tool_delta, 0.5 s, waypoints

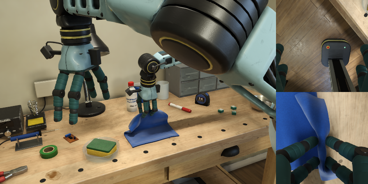R 20 440 927, -6 99 15, -36 -16 92, 9, tips 19 -13 130, 19 12 130, -19 10 129, -19 -11 129. L -126 208 493, 0 100 0, 38 0 93, 112, tips 19 66 131, 19 -66 131, -19 -66 131, -19 66 131. Camera 524, -1 35 94, 100 3 0

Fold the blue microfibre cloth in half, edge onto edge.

R500472506486499498491t500503499i500496499m500498499r500503499 L500500500500500500500
